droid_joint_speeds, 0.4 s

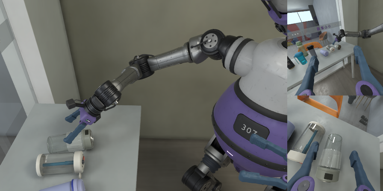R joints 39 52 -32 101 -158 83 58, 603 -458 854, 62 -39 -68, -53 -85 0, 89. L joints 30 51 -23 135 -84 38 -16, 401 90 1040, 31 -95 -7, -95 -32 6, 100. Torso joints 130. Camera 836 193 1534, -52 -57 -64, -73 68 0

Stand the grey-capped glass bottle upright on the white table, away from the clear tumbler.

[-0.10, -0.04, -0.04, -0.07, -0.10, -0.12, 0.08, 0.11, 0.00, 0.00, 0.00, 0.00, 0.00, 0.00, 0.00, 0.00, 0.000]
